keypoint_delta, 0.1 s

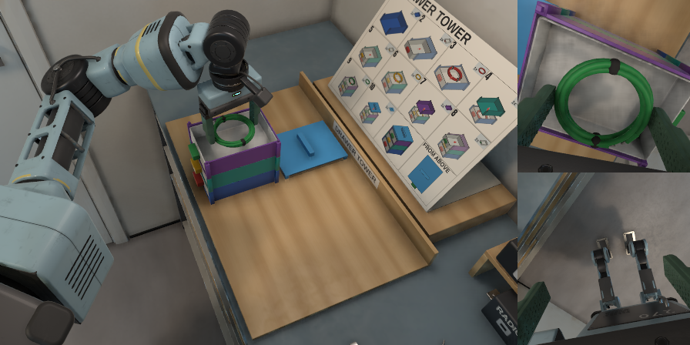R -99 456 25, 0 100 0, -25 0 -97, 110. L -52 643 632, 0 100 0, -85 0 -53, 90. Camera 1644, 0 78 63, 100 0 0

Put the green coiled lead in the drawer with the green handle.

R500500500 L500520500508500506492500496
